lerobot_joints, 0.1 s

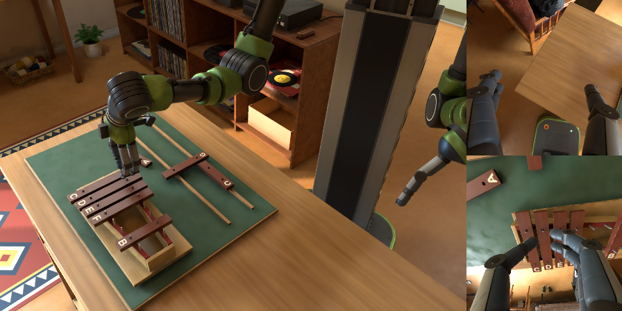R joints 13 25 84 -41 -105 -93, 599 -414 118, 11 -2 -99, 36 93 2, 19, tips 0 -19 145, 12 17 146, -12 18 146. L joints 20 -4 137 49 -103 88, 492 260 236, 58 6 -81, 10 -100 0, 126, tips 0 75 145, 12 -74 147, -12 -74 147. Torso joints 643. Base. Camera 1075 168 752, -66 -38 -65, -50 86 0
{"right_j1.pos": 13.4, "right_j2.pos": 25.5, "right_j3.pos": 84.3, "right_j4.pos": -40.7, "right_j5.pos": -105.1, "right_j6.pos": -92.6, "right_grip.pos": 15, "right_thumb_x.pos": 0.0, "right_thumb_y.pos": -18.9, "right_thumb_z.pos": 144.9, "right_index_x.pos": 11.5, "right_index_y.pos": 17.5, "right_index_z.pos": 146.3, "right_middle_x.pos": -11.5, "right_middle_y.pos": 17.5, "right_middle_z.pos": 146.3, "left_j1.pos": 19.8, "left_j2.pos": -3.7, "left_j3.pos": 137.4, "left_j4.pos": 48.9, "left_j5.pos": -102.9, "left_j6.pos": 87.6, "left_grip.pos": 100, "left_thumb_x.pos": 0.0, "left_thumb_y.pos": 75.2, "left_thumb_z.pos": 145.4, "left_index_x.pos": 11.5, "left_index_y.pos": -74.1, "left_index_z.pos": 146.5, "left_middle_x.pos": -11.5, "left_middle_y.pos": -74.1, "left_middle_z.pos": 146.5, "t1.pos": 643.3, "forward.pos": 0.0, "left.pos": 0.0, "turn_left.pos": 0.0}

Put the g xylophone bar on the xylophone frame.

{"right_j1.pos": 11.3, "right_j2.pos": 11.3, "right_j3.pos": 102.6, "right_j4.pos": -43.0, "right_j5.pos": -102.6, "right_j6.pos": -87.8, "right_grip.pos": 17, "right_thumb_x.pos": 0.0, "right_thumb_y.pos": -20.1, "right_thumb_z.pos": 145.2, "right_index_x.pos": 11.5, "right_index_y.pos": 18.7, "right_index_z.pos": 146.5, "right_middle_x.pos": -11.5, "right_middle_y.pos": 18.8, "right_middle_z.pos": 146.5, "left_j1.pos": 19.8, "left_j2.pos": -3.7, "left_j3.pos": 137.4, "left_j4.pos": 48.9, "left_j5.pos": -102.8, "left_j6.pos": 87.5, "left_grip.pos": 100, "left_thumb_x.pos": 0.0, "left_thumb_y.pos": 75.2, "left_thumb_z.pos": 145.4, "left_index_x.pos": 11.5, "left_index_y.pos": -74.1, "left_index_z.pos": 146.5, "left_middle_x.pos": -11.5, "left_middle_y.pos": -74.1, "left_middle_z.pos": 146.5, "t1.pos": 643.3, "forward.pos": 0.0, "left.pos": 0.0, "turn_left.pos": 0.0}
